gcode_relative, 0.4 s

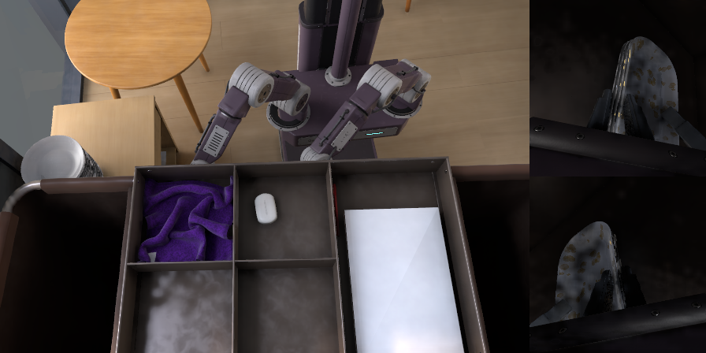R 533 -386 743, 74 27 -62, -5 -89 -45, 17. L 527 -256 743, 64 -39 -66, -4 -88 48, 20. Camera 847 -299 1984, -40 1 -92, 10 99 -4

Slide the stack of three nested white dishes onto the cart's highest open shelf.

T1 G91 G1 X0.2 Y-0.9 Z-0.7 A0.2 B0.0 C0.2 S41.6
T2 G91 G1 X0.5 Y0.2 Z-0.9 A0.1 B0.2 C-0.1 S42.4
